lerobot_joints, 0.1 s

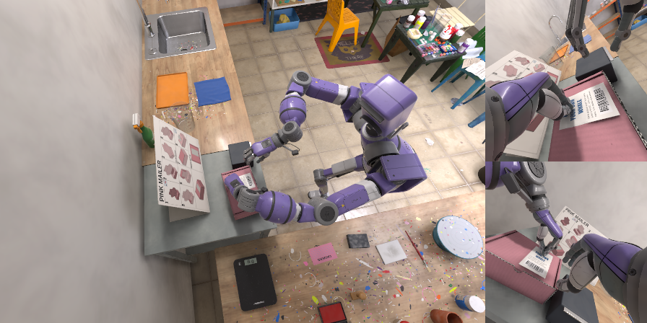R joints 131 22 -90 103 42 -70 76, 612 54 146, 39 11 -92, 88 24 40, 39, tips 15 20 124, 21 74 125, 4 74 125, -13 75 122. L joints 114 26 -57 45 98 -72 -48, 704 142 88, 9 -16 -98, -49 85 -18, 0, tips 14 -47 122, 22 -51 126, 5 -48 124, -13 -51 122. Torso joints 362. Base. Camera 660 516 1065, 0 -45 -89, -100 5 -3
{"right_j1.pos": 131.5, "right_j2.pos": 22.4, "right_j3.pos": -89.8, "right_j4.pos": 102.5, "right_j5.pos": 42.5, "right_j6.pos": -69.6, "right_j7.pos": 75.7, "right_grip.pos": 41, "right_thumb_x.pos": 14.6, "right_thumb_y.pos": 20.0, "right_thumb_z.pos": 123.9, "right_index_x.pos": 21.2, "right_index_y.pos": 74.0, "right_index_z.pos": 125.1, "right_middle_x.pos": 4.3, "right_middle_y.pos": 74.1, "right_middle_z.pos": 125.1, "right_ring_x.pos": -12.6, "right_ring_y.pos": 74.7, "right_ring_z.pos": 121.8, "left_j1.pos": 114.3, "left_j2.pos": 26.1, "left_j3.pos": -57.3, "left_j4.pos": 44.8, "left_j5.pos": 98.2, "left_j6.pos": -72.3, "left_j7.pos": -47.7, "left_grip.pos": 0, "left_thumb_x.pos": 14.4, "left_thumb_y.pos": -46.8, "left_thumb_z.pos": 122.1, "left_index_x.pos": 21.7, "left_index_y.pos": -50.7, "left_index_z.pos": 125.6, "left_middle_x.pos": 4.9, "left_middle_y.pos": -48.3, "left_middle_z.pos": 123.7, "left_ring_x.pos": -12.7, "left_ring_y.pos": -51.0, "left_ring_z.pos": 122.0, "t1.pos": 361.8, "forward.pos": 0.0, "left.pos": 0.0, "turn_left.pos": 0.0}

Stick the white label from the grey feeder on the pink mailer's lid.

{"right_j1.pos": 134.1, "right_j2.pos": 25.0, "right_j3.pos": -88.0, "right_j4.pos": 99.8, "right_j5.pos": 50.8, "right_j6.pos": -68.7, "right_j7.pos": 68.5, "right_grip.pos": 51, "right_thumb_x.pos": 14.6, "right_thumb_y.pos": 14.0, "right_thumb_z.pos": 123.9, "right_index_x.pos": 21.2, "right_index_y.pos": 78.8, "right_index_z.pos": 125.1, "right_middle_x.pos": 4.3, "right_middle_y.pos": 79.0, "right_middle_z.pos": 125.1, "right_ring_x.pos": -12.6, "right_ring_y.pos": 79.6, "right_ring_z.pos": 121.8, "left_j1.pos": 114.3, "left_j2.pos": 25.9, "left_j3.pos": -57.5, "left_j4.pos": 44.1, "left_j5.pos": 98.1, "left_j6.pos": -72.4, "left_j7.pos": -48.1, "left_grip.pos": 0, "left_thumb_x.pos": 19.9, "left_thumb_y.pos": -73.7, "left_thumb_z.pos": 106.6, "left_index_x.pos": 19.4, "left_index_y.pos": -30.4, "left_index_z.pos": 115.2, "left_middle_x.pos": 5.0, "left_middle_y.pos": -40.3, "left_middle_z.pos": 119.5, "left_ring_x.pos": -12.7, "left_ring_y.pos": -50.9, "left_ring_z.pos": 122.0, "t1.pos": 359.6, "forward.pos": 0.0, "left.pos": 0.0, "turn_left.pos": 0.0}
